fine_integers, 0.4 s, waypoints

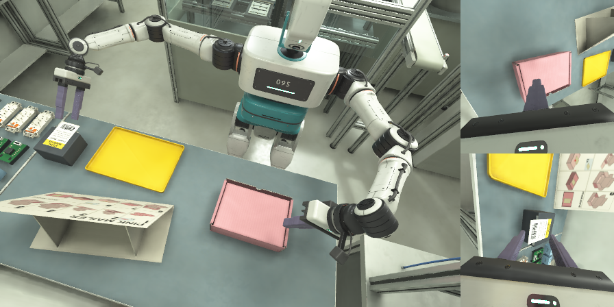R 401 -754 961, 77 0 -64, 64 0 77, 66. L 586 114 1025, -9 -43 -90, -1 -90 44, 0. Base. Camera 837 -46 1701, -53 -8 -84, -27 96 8
40112,-75443,96135,17015,17037,7960,6612,58589,11446,102520,26870,-442,-1240,0,0,0,0

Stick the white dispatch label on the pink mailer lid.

42304,-75449,94320,17005,17015,7939,6612,58582,11472,102553,26866,-443,-1243,0,-9,-8,-3
